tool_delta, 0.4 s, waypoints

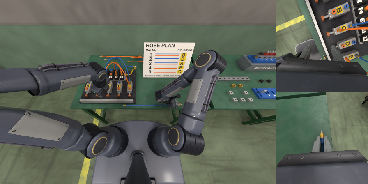R 324 698 289, 77 64 1, 2 0 -100, 10. L -229 527 304, -20 98 10, 44 0 90, 60. Base. Head 0 60. Camera 715, 0 87 50, 100 0 0

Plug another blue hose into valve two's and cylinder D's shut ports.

R508500494500498500490 L478499483500503500500 B500500500
